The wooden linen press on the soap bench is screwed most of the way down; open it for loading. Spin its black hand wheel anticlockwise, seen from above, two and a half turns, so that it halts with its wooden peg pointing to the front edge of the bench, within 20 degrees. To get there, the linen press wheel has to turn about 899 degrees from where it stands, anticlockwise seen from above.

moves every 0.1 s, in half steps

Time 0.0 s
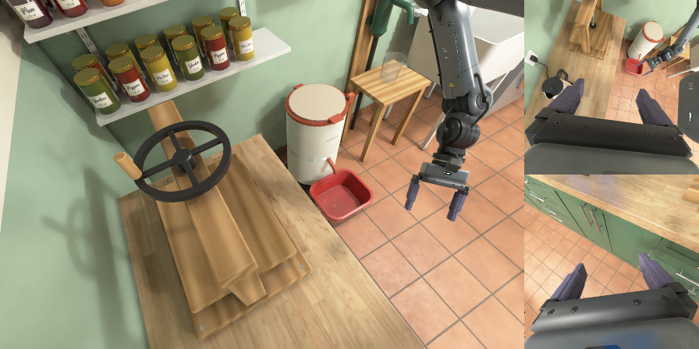C554 R599664327474570434406498534094e591556410 L574530217471577557585493553094e655514157

hold
R484496502
R460490503
R431480504500502500500
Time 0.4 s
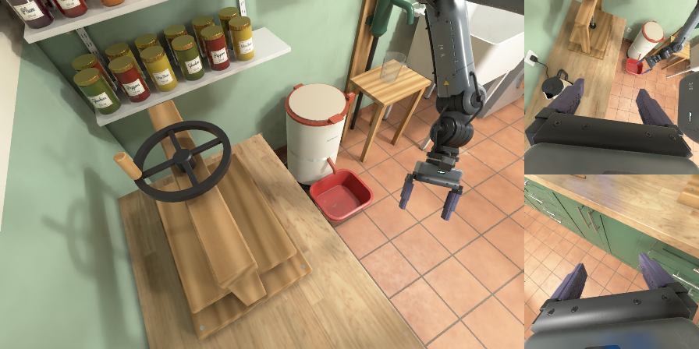C554 R593663327474570434406498535094e589553409 L574530217471577557585493553094e655514157

R413470504500506500500
R403462507499510502500
R401456507497514503500
R401450507497518503500
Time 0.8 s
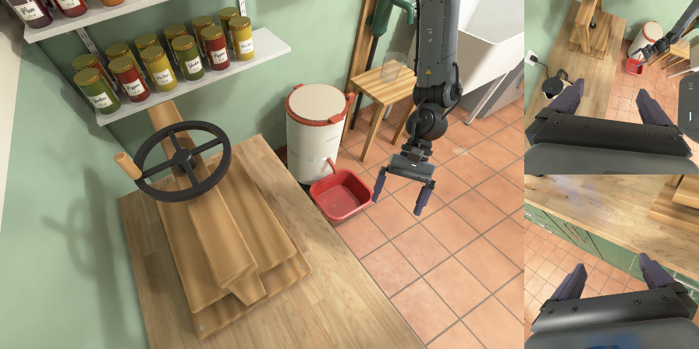C554 R572654329467569435410497543094e582540404 L574530217471577557585493553094e655514157

R403444507497522505500
R407440508497524505500
R412436509497524505500
R413430506497524505500
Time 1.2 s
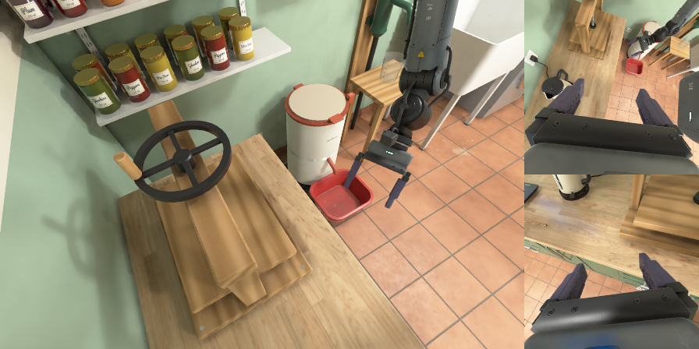C554 R551640330454566441419496558094e579526398 L574530217471577557585493553094e655514157

R415428506497524505500
R419426507497522505500e501428463
R421424506497522505500
R423422504497524505500
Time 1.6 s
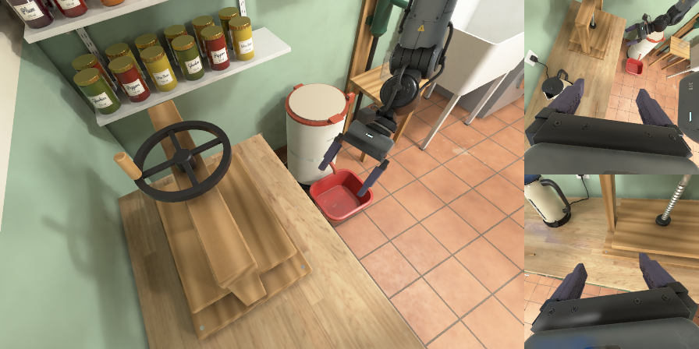C554 R533623332442563448431495572094e580509391 L574530217471577557585493553094e655514157

R425420504495524505500
R429418503495524503500
R429418503497524503500e542446486
R427418503497524505500e555470516
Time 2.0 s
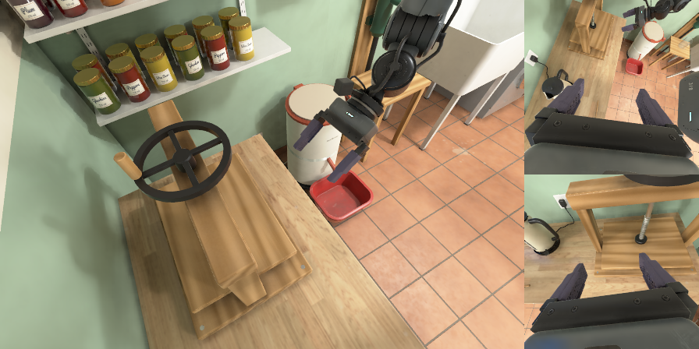C554 R517605332432560458445496583094e587496385 L574530217471577557585493553094e655514157

R428418501497524505500e554488530
R428418499497522505500e539498528
R425418497497522505500e521504520
R423422496497524503500e501502504
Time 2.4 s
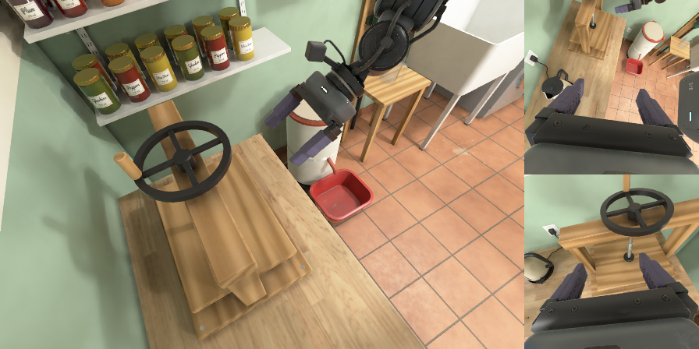C554 R501587332423556469461497592094e595495391 L574530217471577557585493553094e655514157

R422426492499524502500e484496485
R417436487499524504500e467506481
R412444484497524505500e453504468
R407454481497524503500e440500448
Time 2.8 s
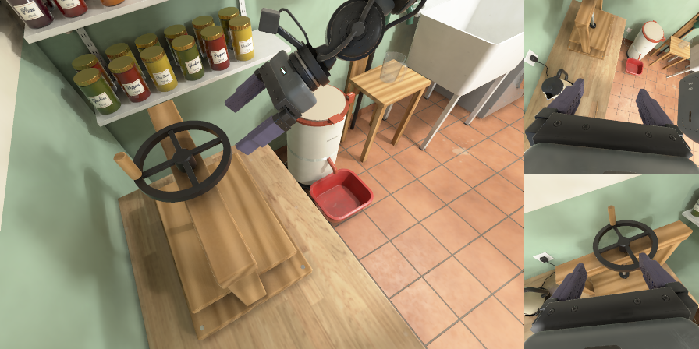C554 R481573329417553483478498598094e589496386 L574530217471577557585493553094e655514157

R401468474497524505500e429510443
R412488474497522505500e428518441
R426502474499516502500e439524451
R446508480499510502500e455526466
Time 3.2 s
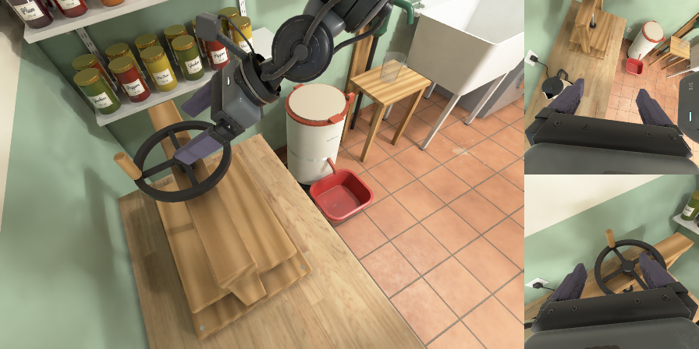C554 R463570323414551494493500600094e574499374 L574530217471577557585493553094e655514157

R466510488499506502500e471516474
R482508494e484506483
R491504498e492502492
R498502499e497502497
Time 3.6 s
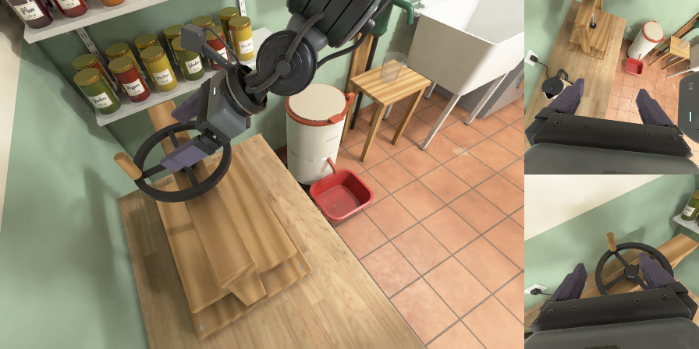C554 R459572322414551495495500600094e570501370 L574530217471577557585493553094e655514157

Re500502498
hold
hold
R496502501500500500460
R477508499500500500460e482522500
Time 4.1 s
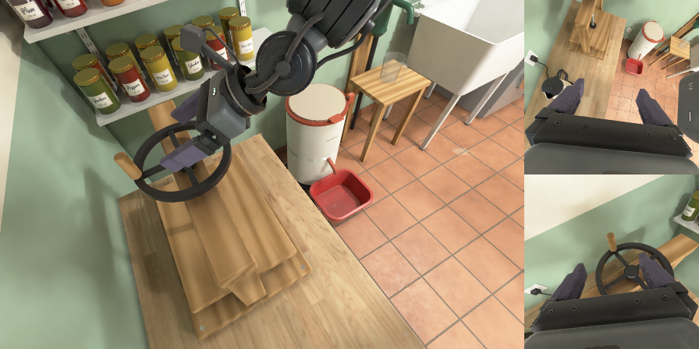C554 R459572322414551495494500600094e569501370 L574530217471577557585493553094e655514157

R454518499500502500460e469536491
R432528500
R417534497500500500460
R413536496500500500473
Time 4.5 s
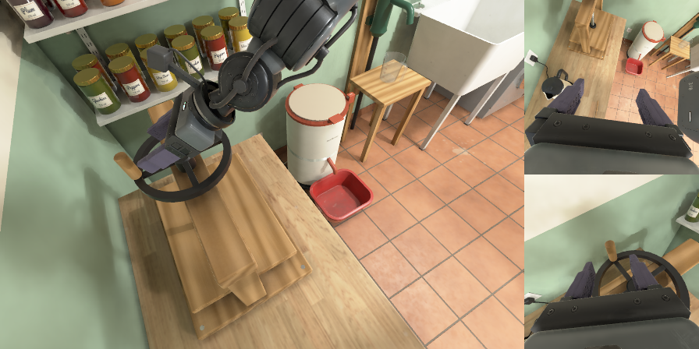C554 R445577322414551496495500600055e561509363 L574530217471577557585493553094e655514157

R417536495
R425534495
R437530496
R456522498
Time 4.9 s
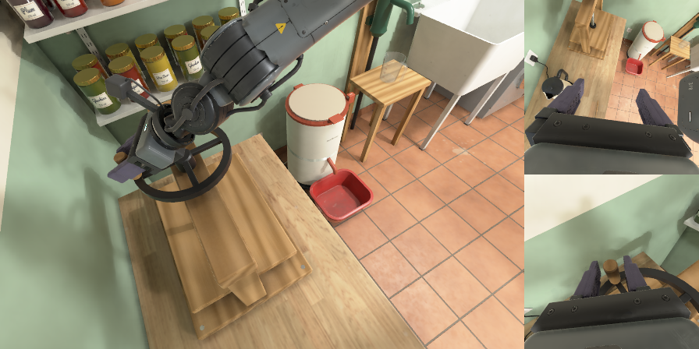C554 R428585321414551496496500600043e552520351 L574530217471577557585493553094e655514157

R473514498
R485508499
hold
hold
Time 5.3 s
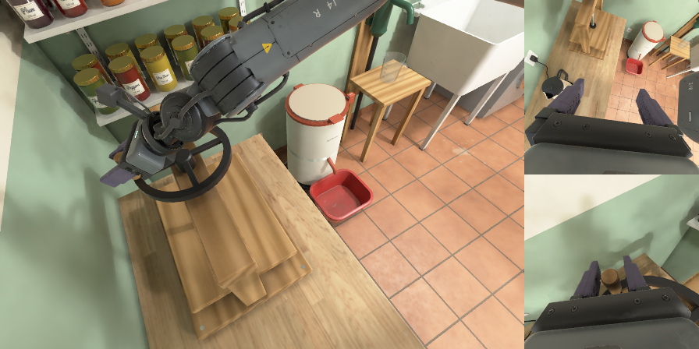C554 R424587321414551496495500600043e550524347 L574530217471577557585493553094e655514157

R500500500500500502481
R500500500
hold
hold
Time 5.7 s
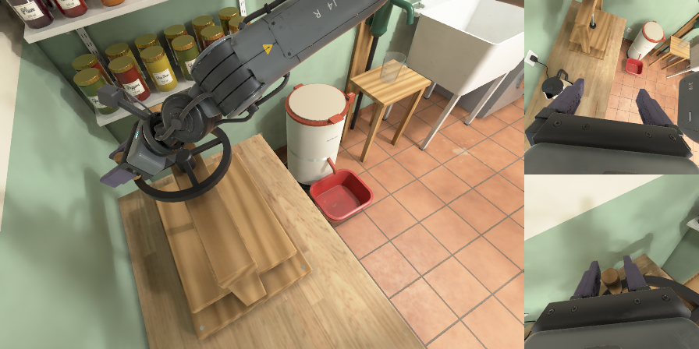C554 R424587321414550496495500600042e550524348 L574530217471577557585493553094e655514157

hold
hold
hold
hold
R508500482500498498500
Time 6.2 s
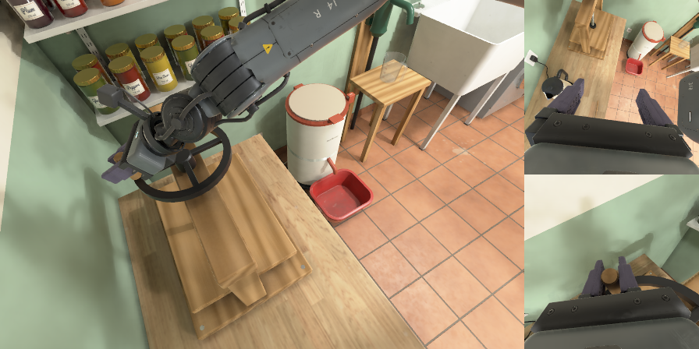C554 R424587321414550496495500600026e550524348 L574530217471577557585493553094e655514157

R520500464500496498500
R543500447500496498500e508484515
R560500442499494496500e512476526
R579500450501494496500e518466531
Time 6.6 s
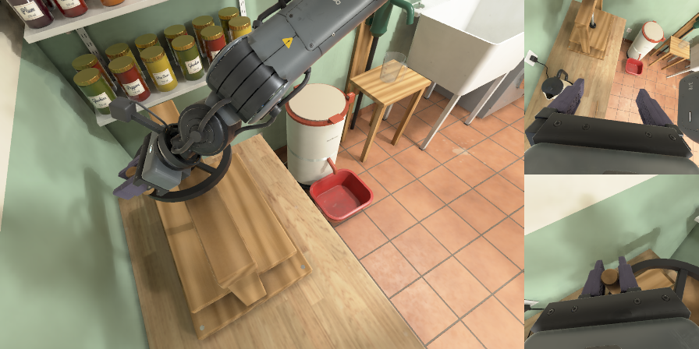C554 R435587311415552493492500600026e552520350 L574530217471577557585493553094e655514157

R591500466501496494500
R596500487501498494500
R595500508501500494500
R590500532501504494500
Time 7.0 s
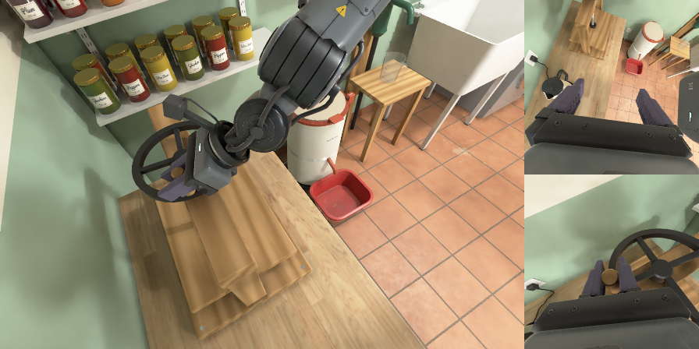C554 R455587311417556493491500600026e558513362 L574530217471577557585493553094e655514157

R580500551501506494500
R567500573501506496500
R549500587501508496500
R526500599500512498500
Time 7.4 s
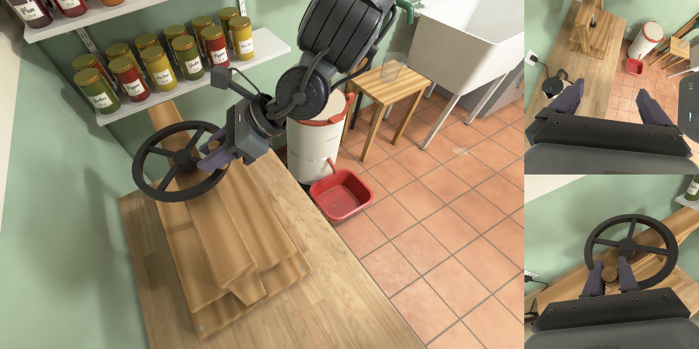C554 R468588326419558496496500600026e567512378 L574530217471577557584493553094e655514157

R503500606500512500500
R478500606500512500500e528534555
R460500598500512500500
R442500586501510504500
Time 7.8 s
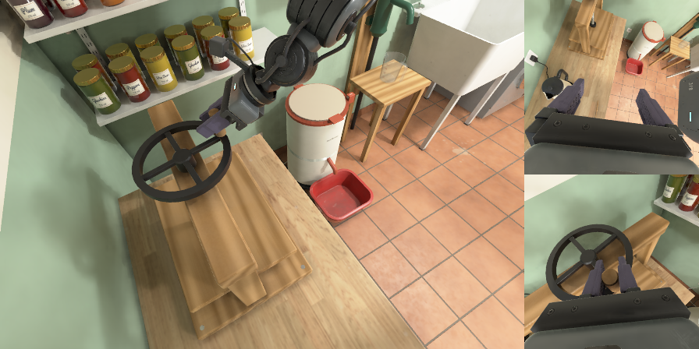C554 R463587348418557503504500600026e574518390 L574530217471577557585493553094e655514157

R428500571501506506500
R414500551501504506500
R407500532501504506500
R403498509499502506500
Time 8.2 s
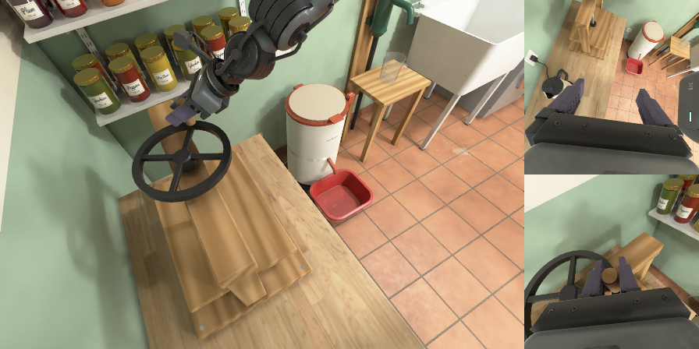C554 R444587356416554505506500600026e567519383 L574530217471577557585493553094e655514157

R405498490501498506500
R412498468501496506500
R420498447499496506500
R435500425499494506500
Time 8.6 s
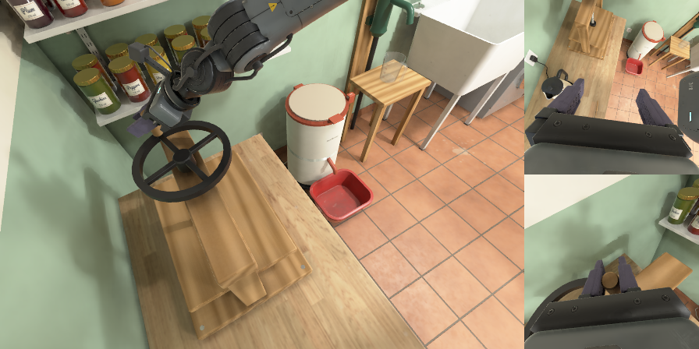C554 R426587348414551503504500600026e555524365 L574530217471577557585493553094e655514157

R453500408501492504500
R477500395500490502500
R498502387500490500500
R522502394500492500500
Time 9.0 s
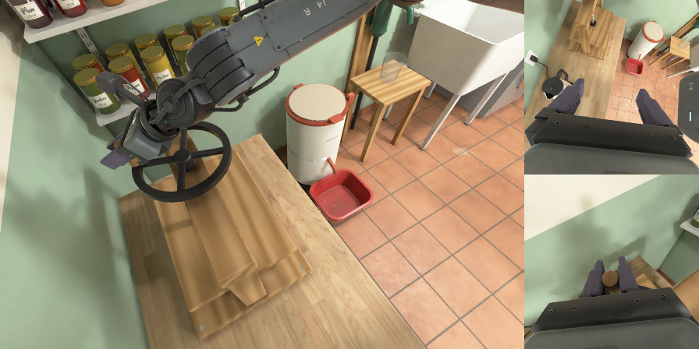C554 R422587326414550497497500600026e550527350 L574530217471577557585493553094e655514157

R541502404500492498500
R560502416500494498500
R574502431501494496500e517464519
R585502453501496494500
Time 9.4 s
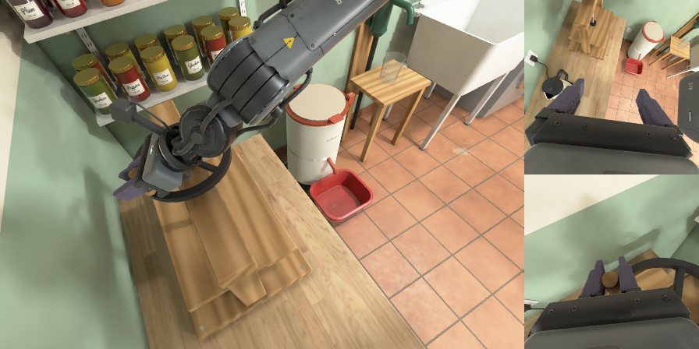C554 R435587310415552493492500600026e552520351 L574530217471577557585493553094e655514157

R590502472501496494500
R584500492501498494500
R573500505
R554500510
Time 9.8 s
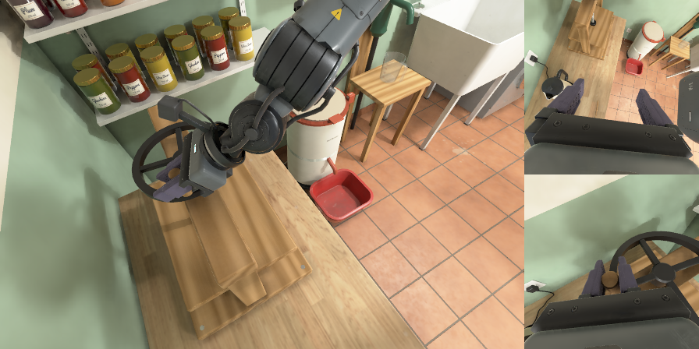C554 R452587310417555492491500600026e558514361 L574530217471577557585493553094e655514157

R535502508500502498500
R519502502
hold
R505502497500500498500
hold
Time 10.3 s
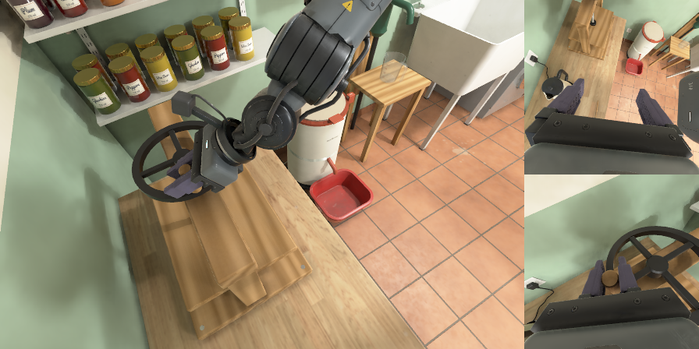C554 R455587311417555492491500600026e560513364 L574530217471577557585493553094e655514157

hold
R520500506500502498500
R537502518501502496500
R551502539501504496500
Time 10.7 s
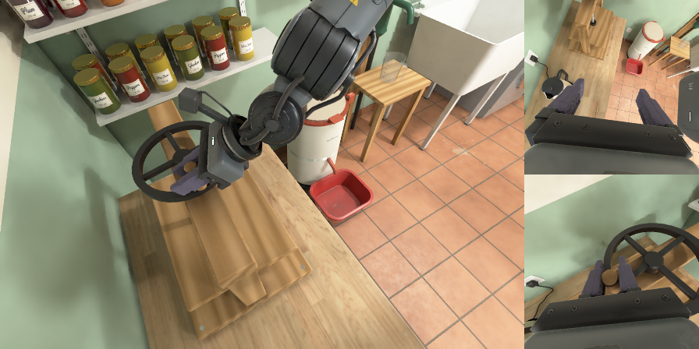C554 R459587313418556493491500600027e561512367 L574530217471577557585493553094e655514157

R556500561499506496500
R547500583501510498500
R527500596501512498500
R502500604500512498500
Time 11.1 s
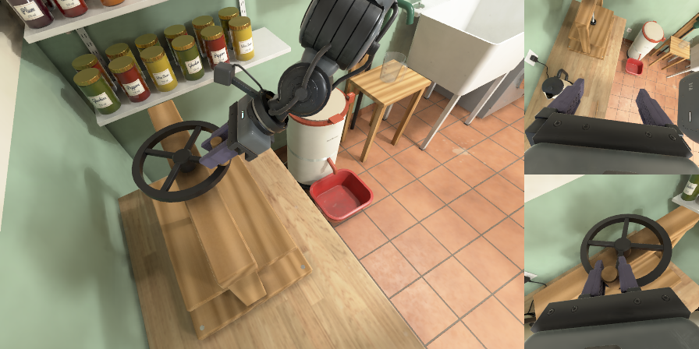C554 R469587329419558497497500600026e570513382 L574530217471577557585493553094e655514157

R480500607500512500500
R458500600500510502500
R441500588501510504500
R428500571501508504500
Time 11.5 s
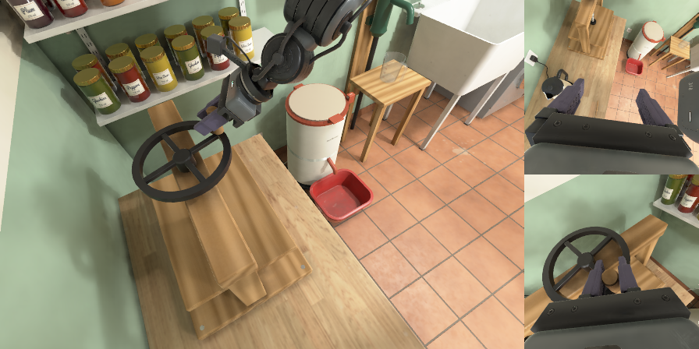C554 R461587349418557503504500600026e574519390 L574530217471577557585493553094e655514157

R416500555501506504500
R407500534501504506500
R402500513502502508500
R405498490501498506500
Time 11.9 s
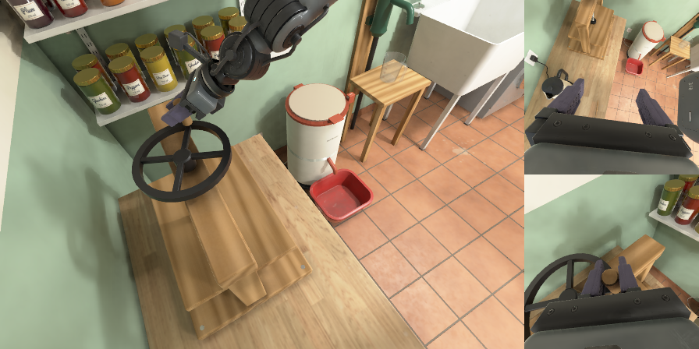C554 R441587356416554505506500600026e564520379 L574530217471577557585493553094e655514157

R411498470501496506500
R420498447499496506500
R433500428501494506500
R453500408501492504500
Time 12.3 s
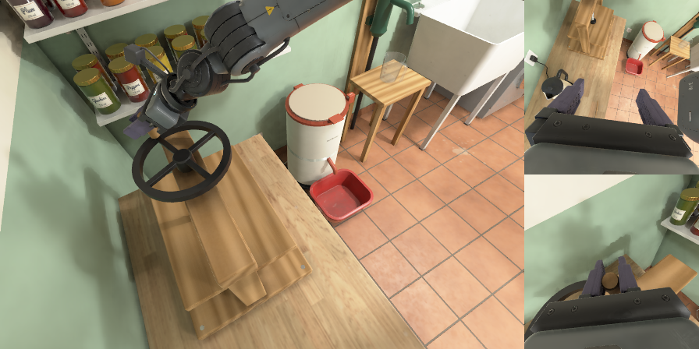C554 R424587346414551502502500600026e553526361 L574530217471577557585493553094e655514157

R473500397499492502500
R498502389500492502500
R520502388500492500500
R542504401500492498500
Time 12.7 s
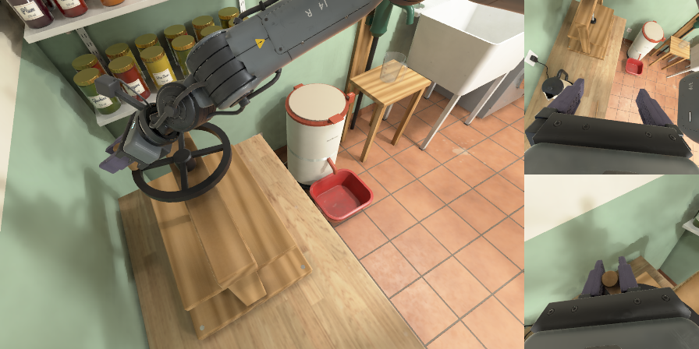C554 R422587324414550496496500600027e550527349 L574530217471577557585493553094e655514157

R560502414500494498500e509468504
R574502431501494496500
R584502447501496494500
R592502470501498494500
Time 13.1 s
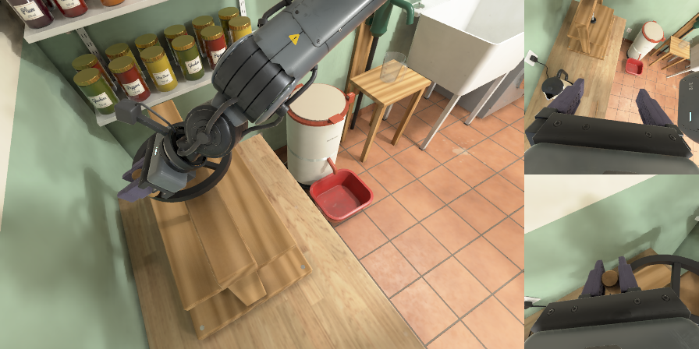C554 R438587310415552493492500600026e553518353 L574530217471577557585493553094e655514157

R596502487501498494500
R595502512501500494500
R592502531501502494500
R579502553501506494500
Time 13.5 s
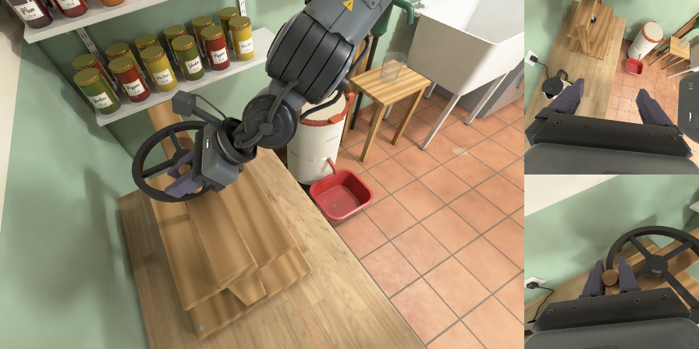C554 R458587313417556493491500600026e561512366 L574530217471577557585493553094e655514157

R566502571501508494500
R546500588501510496500e543516584
R524500599500510498500e542528581
R501500598500510498500e534528564
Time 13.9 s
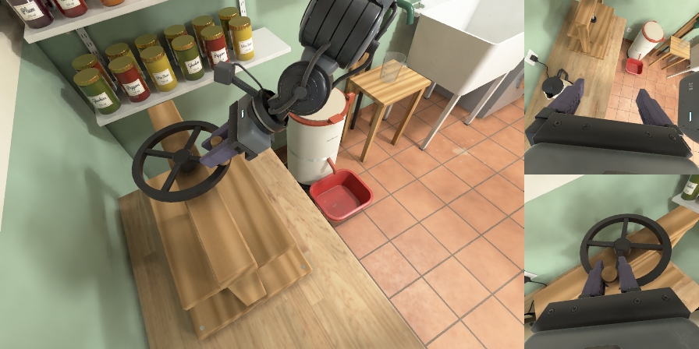C554 R469587329418558497497500600026e570515384 L574530217471577557584493553094e655514157

R483502584500510500500
R479502558500508500500
R483502539500506500500
R490500519
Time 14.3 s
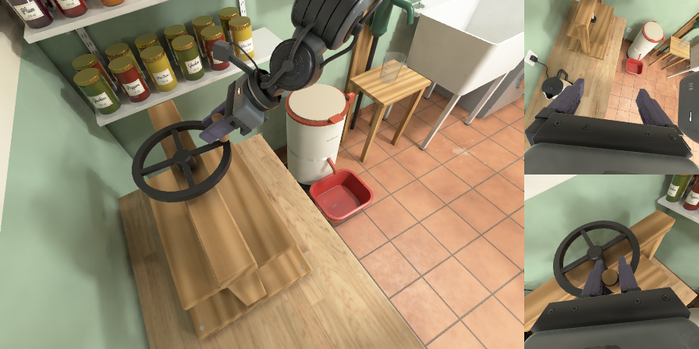C554 R466587342418558501501500600026e573518390 L574530217471577557585493553094e655514157

hold
hold
hold
R499500502500502500516
hold
